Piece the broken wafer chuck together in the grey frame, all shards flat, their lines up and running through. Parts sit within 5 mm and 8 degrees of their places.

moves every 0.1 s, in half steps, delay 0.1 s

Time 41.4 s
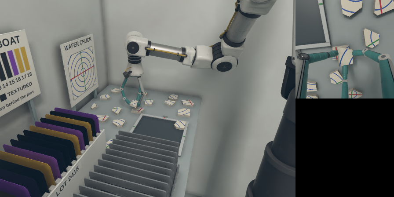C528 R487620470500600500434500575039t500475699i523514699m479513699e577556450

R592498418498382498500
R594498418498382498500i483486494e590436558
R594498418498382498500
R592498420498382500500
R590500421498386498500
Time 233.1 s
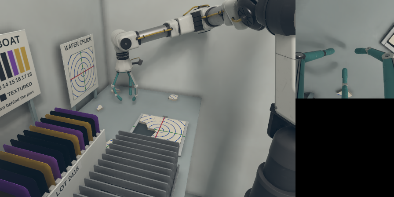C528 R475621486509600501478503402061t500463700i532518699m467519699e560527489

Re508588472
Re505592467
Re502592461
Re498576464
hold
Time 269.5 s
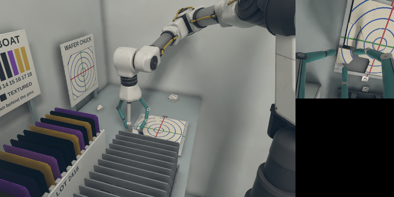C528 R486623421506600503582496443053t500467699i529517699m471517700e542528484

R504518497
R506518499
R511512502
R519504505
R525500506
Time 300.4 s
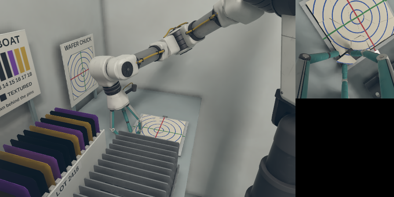C528 R485625415527596508519502402035t500476700i520512699m479512700e535545468

R530496495
R524498496
hold
hold
hold
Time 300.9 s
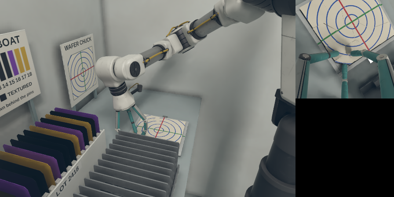C528 R489625414527596508519503402035t500476700i520512699m479512700e537544470

hold
R504480499499500504500t500494500i505503500m496503499
R504458499498500511500t500489500i510505500m490506499
R502422500493500521500t500485500i514508500m487508500
R500394502491500530500t500484500i515508500m486508500
R499382504489500534500t500484500i515509500m486508500
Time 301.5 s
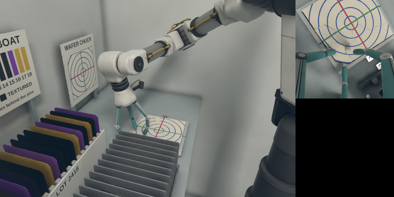C528 R489620414522597506519502402057t500465700i530517699m469518699e538540473

R497390505491498534500t500484500i515509500m485508500e537386563
R491422506492498526500t500485500i513508500m486508500
R487456506495498517500
R488480504i504502500
R494492501499500504500
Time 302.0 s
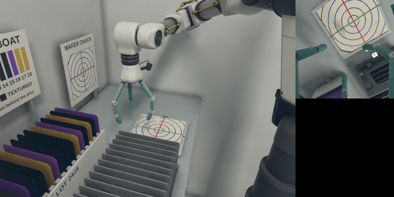C528 R486602416502600501519501402107t500440700i552530700m448530699e544522484

hold
hold
hold
hold
hold
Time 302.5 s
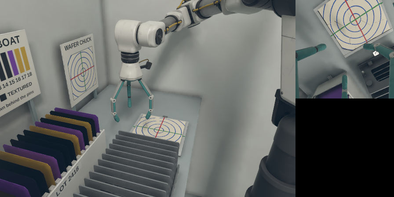C528 R485602416500600500519500402109t500439700i553530700m447530699e545520485

hold
hold
hold
hold
hold
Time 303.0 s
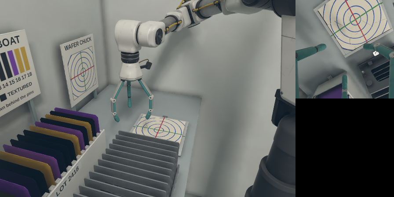C528 R485602416500600500519500402109t500439700i553530700m447530699e545520485

done
